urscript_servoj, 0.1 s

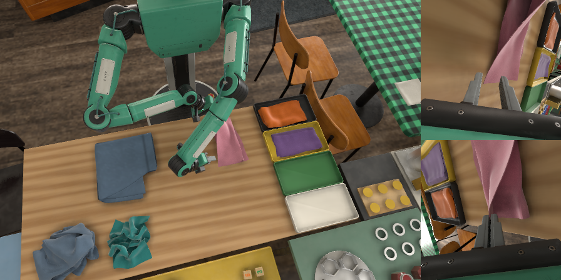R joints 72 25 -100 125 -138 52 115, 412 85 95, 21 60 -77, 0 -79 -62, 2. L joints 84 -16 -127 44 -80 106 -118, 609 7 50, -21 69 -69, 0 71 71, 30. Torso joints 656. Base. Camera 1040 -144 1293, -39 13 -91, 25 97 3
servoj([1.2521, 0.4445, -1.7474, 2.1742, -2.4168, 0.9120, 2.0104]) # right
rq_move(251) # right
servoj([1.4686, -0.2751, -2.2198, 0.7719, -1.3977, 1.8511, -2.0554]) # left
rq_move(187) # left
set_torso([0.656])
set_base([0.000, 0.000, 0.0000])

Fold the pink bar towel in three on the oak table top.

servoj([1.2523, 0.4442, -1.7475, 2.1742, -2.4165, 0.9129, 2.0106]) # right
rq_move(248) # right
servoj([1.4782, -0.2472, -2.2137, 0.8463, -1.3927, 1.8394, -2.0084]) # left
set_base([0.000, 0.000, -0.0003])
